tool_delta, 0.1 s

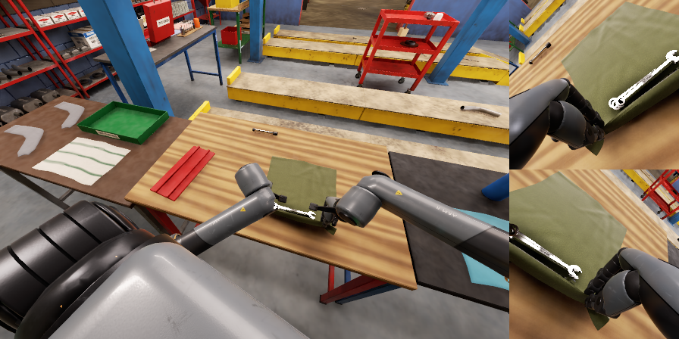R 238 592 275, -7 98 -19, 32 21 92, 0, tips 16 38 124, 24 51 125, 6 49 125, -13 48 120. L 28 592 345, -7 98 -20, -32 -21 -93, 0, tips 16 -36 124, 24 -50 125, 6 -48 125, -14 -43 56. Base. Camera 651, 0 76 65, 100 0 0

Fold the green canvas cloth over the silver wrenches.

R500507496507500500500t503524490i499486494m500492496r500501500 L500493497494500500500t504472489i499514494m500511493r500500500 B500500500
